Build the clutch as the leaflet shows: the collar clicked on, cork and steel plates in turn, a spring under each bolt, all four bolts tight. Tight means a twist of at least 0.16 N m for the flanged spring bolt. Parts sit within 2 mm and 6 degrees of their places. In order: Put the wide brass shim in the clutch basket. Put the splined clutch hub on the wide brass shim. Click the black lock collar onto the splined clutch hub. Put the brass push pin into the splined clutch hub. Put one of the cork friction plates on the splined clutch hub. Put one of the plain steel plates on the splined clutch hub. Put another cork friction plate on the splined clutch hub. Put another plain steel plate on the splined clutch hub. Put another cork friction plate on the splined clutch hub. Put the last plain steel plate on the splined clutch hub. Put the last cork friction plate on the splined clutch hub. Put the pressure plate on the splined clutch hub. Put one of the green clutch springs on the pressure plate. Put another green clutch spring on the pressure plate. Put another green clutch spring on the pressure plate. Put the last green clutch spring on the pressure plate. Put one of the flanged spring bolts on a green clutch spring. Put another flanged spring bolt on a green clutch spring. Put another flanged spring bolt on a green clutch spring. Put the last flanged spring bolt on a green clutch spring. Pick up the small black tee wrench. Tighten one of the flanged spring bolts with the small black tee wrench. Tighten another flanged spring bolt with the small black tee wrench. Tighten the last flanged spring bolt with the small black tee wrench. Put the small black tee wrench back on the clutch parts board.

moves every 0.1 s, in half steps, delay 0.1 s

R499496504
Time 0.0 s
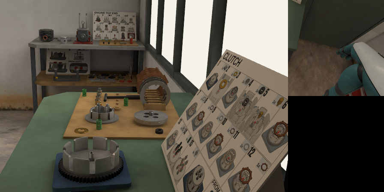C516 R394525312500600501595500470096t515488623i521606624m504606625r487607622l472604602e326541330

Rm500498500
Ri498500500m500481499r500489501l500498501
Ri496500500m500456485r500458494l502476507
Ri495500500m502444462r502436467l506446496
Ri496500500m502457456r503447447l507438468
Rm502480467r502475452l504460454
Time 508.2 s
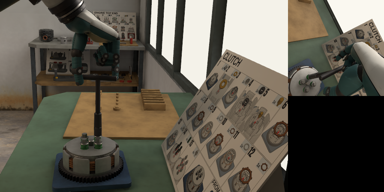C516 R474539425508599491577500564043t515507624i515586625m506543574r490540566l479539560e380520417

R499496502508554503500t500506500i500494500
R499498502513592506500t501521497i501480497m500500498r500500498l500500498
R500498500516612505500t500502500i500498500m500500501r500500501l501500500
R500494500519616502500t500501500i500497500m500500501r500500501
R498496499518616497500t500492501i499508501l500500501
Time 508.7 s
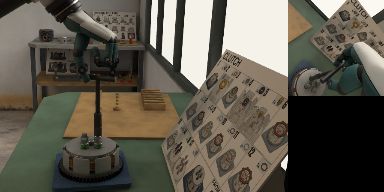C516 R474539425500600499600500504017t515524624i516570625m506543573r490540565l479539559e378524429

R496496499516618492500t500495501i499505501
R494496501515616491500i499505501
R494496501512616489500
R493498502508618486500t501499500
R493498505505618484500t501501500
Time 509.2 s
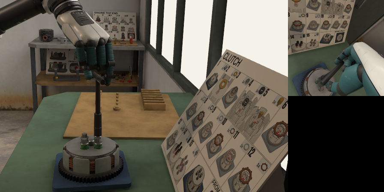C516 R473538424512599508555500417028t514517625i515577626m506543574r490540566l478539560e380522446

R495498506504614482500i500499499
R495496506501608483500t501502500
R496494505499572489500i500498499
R496494502498532496500
Rt501508499i501493500m500500499r500500499l500500499
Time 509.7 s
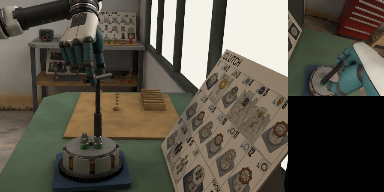C516 R473538425527596493476500403027t515518625i515576625m506543574r490540566l478539560e389513453

Rt501513497i501488498m500500497r500500497l501500497
Rt501515497i501486498
Rt500506499i500494499m500500497r500500497
Rt500500501i500501501m500500497r500500497l501500497
R500496503m500500497
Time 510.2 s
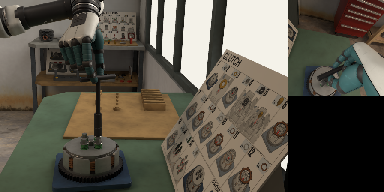C516 R473538425526596493475500403009t515530623i516565624m506543571r490540563l479539557e389513453

Rt500496501i499504501m500500497r500501497l500501498
R499496504t500492501i499506501m500500502r500500502l500500502
Rt500491501i499507501l500499503
R497496500i500506500
Rm500500502r500500502l500500502
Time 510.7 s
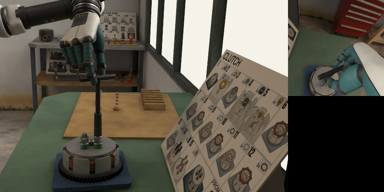C516 R473538425526596493475500403022t515521624i515573626m506543571r490540563l479539557e389513453

Rm500500503r500500502
Rl500500502
Rr500500502
Rl500500501
R498498503
R499496502
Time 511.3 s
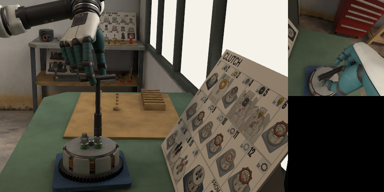C516 R473538425526596493475500403025t515519625i515575625m506543574r490540566l479539559e389513453

hold
hold
R496496502
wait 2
R496498502
hold
R496498502
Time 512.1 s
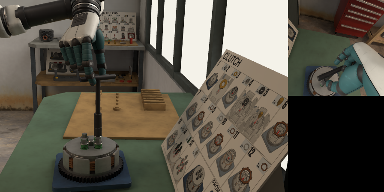C516 R473539425526596493475500403025t515519625i515575625m506543574r490540566l479539559e389513453

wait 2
R498496503
hold
R499494502500484500500t500498500i500502500
R500490500499446507500
R500488497499410514500i500501500
R500482497498392516500
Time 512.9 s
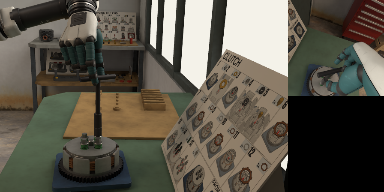C516 R473538425522597502509500400028t515517625i515577625m506543574r490540566l479539559e384518451

R501480496495388516500
R503480500489384514500
R503482502484378513500
R501484506481376511500
R499486504481376508500
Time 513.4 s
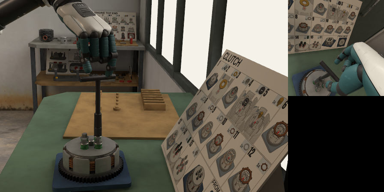C516 R474534425503600505590499457028t515517625i515576625m506543574r490540566l479539559e379523437

R498490506480374502500
R496494505480374499500
R495498503481376495500
R495496503483376492500
R493496502487378487500
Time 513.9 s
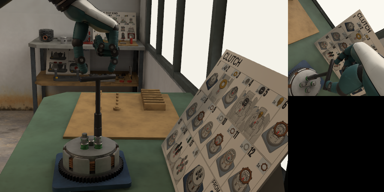C516 R474533425508599490578500563028t515517625i515576625m506543574r490540566l479539559e381519418

R493498499491380485500
R494510498494386485500
R494526498497392485500
R496532499500428490500
R498518503502508501500
